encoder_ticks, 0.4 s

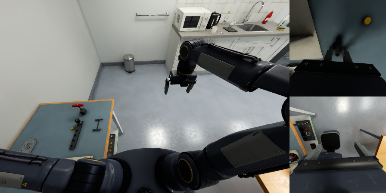R joints -4 7 13 97 -21 83 20, 394 -206 370, 0 0 -100, 0 -100 0, 110. L joints 75 52 -52 83 60 53 28, -69 666 13, 0 0 -100, 17 99 0, 30. Torso joints 586. Base. Camera 47 -4 774, 62 -5 -78, -8 -100 0
2007,2131,2193,3147,1809,2989,2278,110,2905,2637,1459,2989,2728,2648,2362,30,586,0,0,2048

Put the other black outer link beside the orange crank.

2007,2131,2193,3147,1809,2989,2278,110,2903,2636,1459,2990,2727,2648,2363,0,586,0,0,2048
